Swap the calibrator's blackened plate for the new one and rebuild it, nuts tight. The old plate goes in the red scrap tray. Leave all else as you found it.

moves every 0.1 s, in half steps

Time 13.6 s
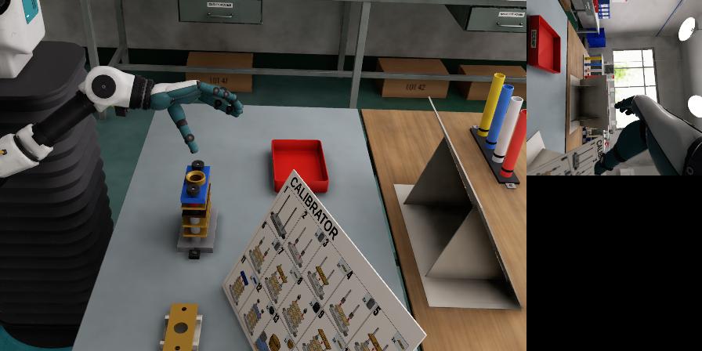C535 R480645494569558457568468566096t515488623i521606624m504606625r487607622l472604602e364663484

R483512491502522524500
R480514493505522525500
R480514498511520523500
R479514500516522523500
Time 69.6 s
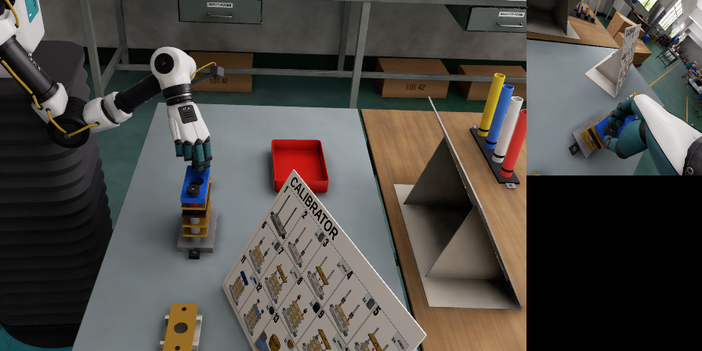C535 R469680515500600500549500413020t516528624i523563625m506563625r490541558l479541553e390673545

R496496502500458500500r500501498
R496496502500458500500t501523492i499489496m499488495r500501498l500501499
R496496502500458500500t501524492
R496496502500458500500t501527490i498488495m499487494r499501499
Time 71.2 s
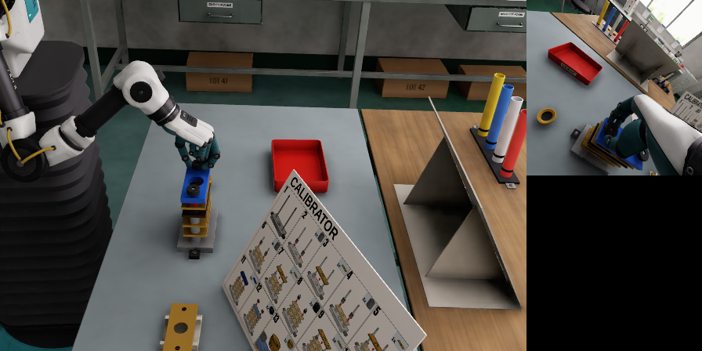C535 R469679515500600500600500507019t516529624i524563625m506563625r490543556l478542551e378674509

R497496504500458500500
R498496501500458500500
R498496501501460502500
R498496501501460502500
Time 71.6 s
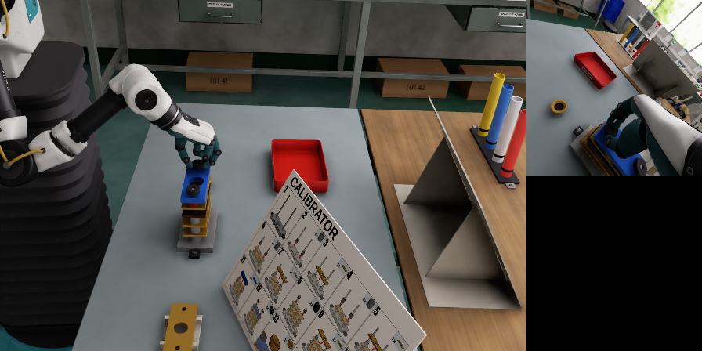C535 R469679515500600500594500535019t515529624i524563625m506563625r490543556l478542551e377669497

R498496501500458500500
R498496501502458499500
R498496501502458499500
R498496501501460502500
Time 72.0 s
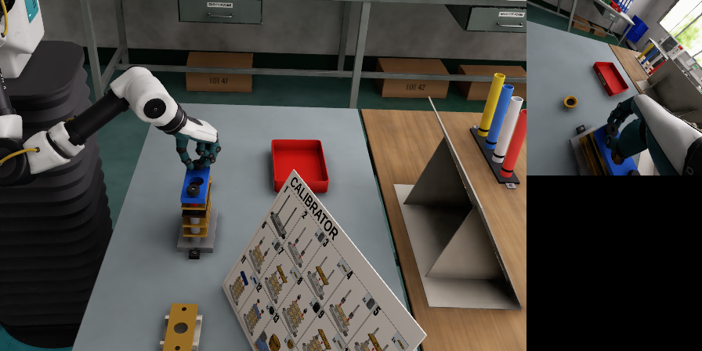C535 R469679515500600500580500560019t515529624i524563625m506563625r490543556l478542551e378664488

R498496501500460500500
R498494501500458500500
R498494501500458500500
R500496500501458502500t501525491m500486494
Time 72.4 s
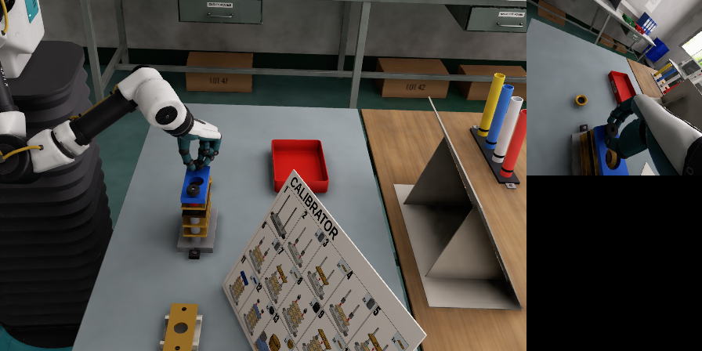C535 R469679515500600500560500580019t515529624i524563625m506563625r490543556l478542551e382660486

R500496500500458500500
R498494501500458500500
R498494501500458500500
R498494501500458500500
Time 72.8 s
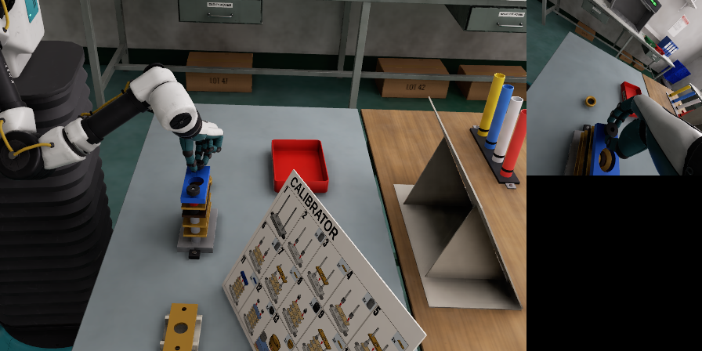C535 R469679515500600500535500594019t514529624i524563625m506563625r490543556l478542551e388658487

R498494501500458500500
R498496501500460500500
R498496501500464500500
R498496501498472501500
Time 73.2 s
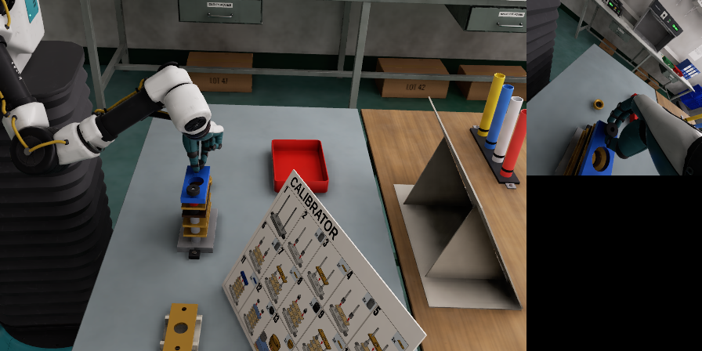C535 R469679515500600501510499599019t514529624i524563625m506563625r490543556l478542551e395657491

R498496501498480501500
R498496501498488501500
hold
hold
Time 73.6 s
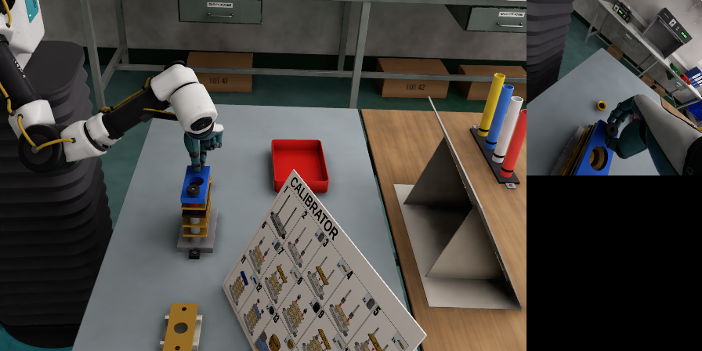C535 R469679515500600500503500600019t514529624i524563625m506563625r490543556l478542551e397657493

R496496502500508500500t502519494i498491497m500488495
R497496504500518500500t501507498i499497499m500496498
R496496502500534500500t500499500i500501500m500501500
R498496501500548500500t500497500i500503500m500503500
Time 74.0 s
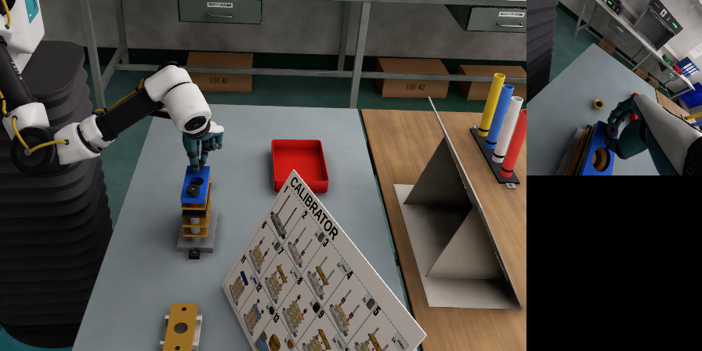C535 R469679515499600500518500598022t514527624i524564625m506565625r490543556l478542551e395658491

R498496501500562500500t500495500i500505500m500505500
R496496502499570498500t501490500i500512500m500511500r500498504l501498503
R497498504499572498500t501492500i500511500r500499503l500499503
R497498504500572500500t501496500i500506500m500506500r500498507l501498506
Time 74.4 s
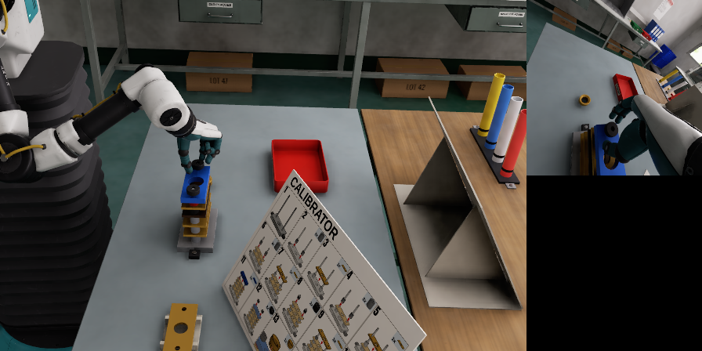C535 R469679515500600500560500580042t515519624i524576625m506575626r490542559l478541554e384659486

R499498503500572500500r500500504l500499503
R501496502500574500500i500499500r500500504l500500503
R499496503499574498500m500499500r500500502l500500502
R499498503499574498500r500500502
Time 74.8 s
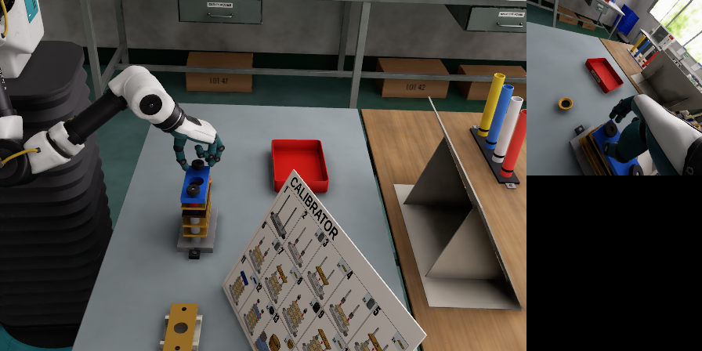C535 R469679515500600500591500541042t515519624i524576625m506575625r490541564l479540558e378665491

R497498504500574500500r500500502
R500498504500572500500l500500501
R500498504498572501500r500499501
R499498503498572501500
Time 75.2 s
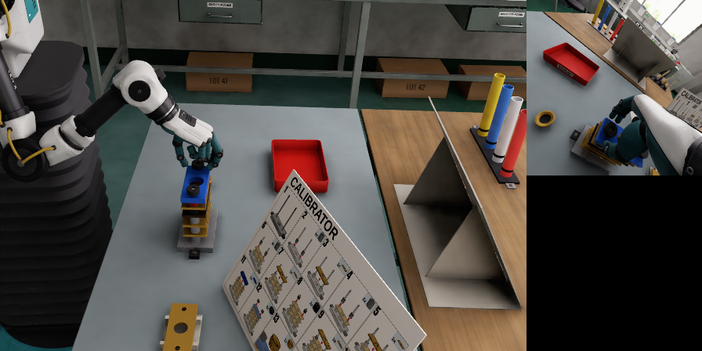C535 R469679515501600501600499493041t515519624i524576625m506575625r490541566l479540559e378675510

R499498503499574503500l500499501
R499498503499574503500
R500498504499574503500
R500498504496572502500
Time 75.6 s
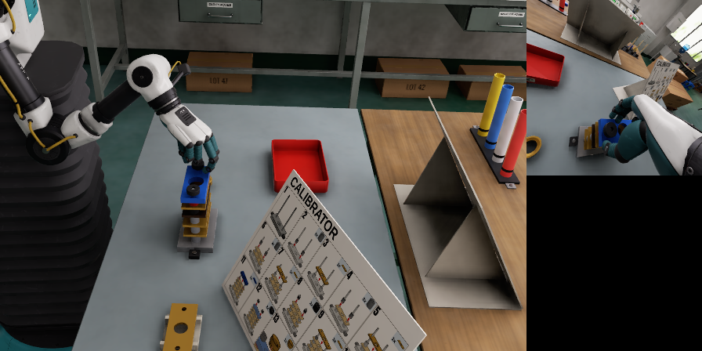C535 R469679515501600501584500446041t515519624i524576625m506575625r490540566l478539560e382677532

R499498503496572502500
R497498504499574503500
R499498503501574502500
R500498504498572501500
